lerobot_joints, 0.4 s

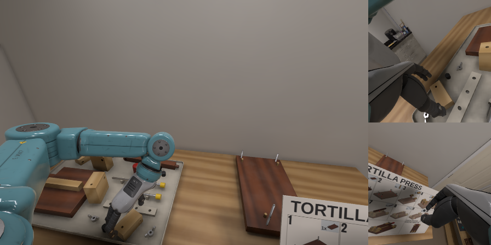R joints 95 47 -47 130 76 -115 70, 419 -201 304, 0 0 -100, 100 0 0, 7, tips 15 31 124, 15 63 125, 7 44 74. L joints 73 72 -76 120 104 -114 -119, 279 369 68, -2 17 -99, 99 10 0, 82, tips 15 2 124, 24 -95 126, 6 -96 125. Torso joints 292. Base. Head 40 28. Camera 144 58 515, 68 56 -47, 64 -77 0
{"right_j1.pos": 95.4, "right_j2.pos": 46.8, "right_j3.pos": -46.7, "right_j4.pos": 129.9, "right_j5.pos": 76.4, "right_j6.pos": -115.1, "right_j7.pos": 69.9, "right_grip.pos": 7, "right_thumb_x.pos": 15.2, "right_thumb_y.pos": 31.3, "right_thumb_z.pos": 124.1, "right_index_x.pos": 15.2, "right_index_y.pos": 62.7, "right_index_z.pos": 125.3, "right_middle_x.pos": 6.6, "right_middle_y.pos": 43.5, "right_middle_z.pos": 73.8, "left_j1.pos": 72.7, "left_j2.pos": 72.0, "left_j3.pos": -75.9, "left_j4.pos": 120.4, "left_j5.pos": 104.5, "left_j6.pos": -113.5, "left_j7.pos": -118.6, "left_grip.pos": 86, "left_thumb_x.pos": 15.3, "left_thumb_y.pos": 1.9, "left_thumb_z.pos": 124.4, "left_index_x.pos": 24.3, "left_index_y.pos": -95.4, "left_index_z.pos": 125.8, "left_middle_x.pos": 6.4, "left_middle_y.pos": -95.7, "left_middle_z.pos": 125.4, "t1.pos": 291.9, "forward.pos": 0.0, "left.pos": 0.0, "turn_left.pos": 0.0, "pan.pos": 39.5, "tilt.pos": 27.9}

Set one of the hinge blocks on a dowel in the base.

{"right_j1.pos": 95.3, "right_j2.pos": 46.8, "right_j3.pos": -46.7, "right_j4.pos": 129.9, "right_j5.pos": 76.4, "right_j6.pos": -115.1, "right_j7.pos": 69.9, "right_grip.pos": 7, "right_thumb_x.pos": 15.2, "right_thumb_y.pos": 31.3, "right_thumb_z.pos": 124.2, "right_index_x.pos": 15.0, "right_index_y.pos": 62.6, "right_index_z.pos": 125.3, "right_middle_x.pos": 6.6, "right_middle_y.pos": 43.6, "right_middle_z.pos": 73.9, "left_j1.pos": 70.5, "left_j2.pos": 72.0, "left_j3.pos": -77.0, "left_j4.pos": 119.0, "left_j5.pos": 101.4, "left_j6.pos": -111.5, "left_j7.pos": -120.8, "left_grip.pos": 86, "left_thumb_x.pos": 15.4, "left_thumb_y.pos": 1.6, "left_thumb_z.pos": 123.9, "left_index_x.pos": 24.1, "left_index_y.pos": -95.0, "left_index_z.pos": 125.5, "left_middle_x.pos": 6.3, "left_middle_y.pos": -95.3, "left_middle_z.pos": 125.1, "t1.pos": 291.9, "forward.pos": 0.0, "left.pos": 0.0, "turn_left.pos": 0.0, "pan.pos": 39.6, "tilt.pos": 27.9}
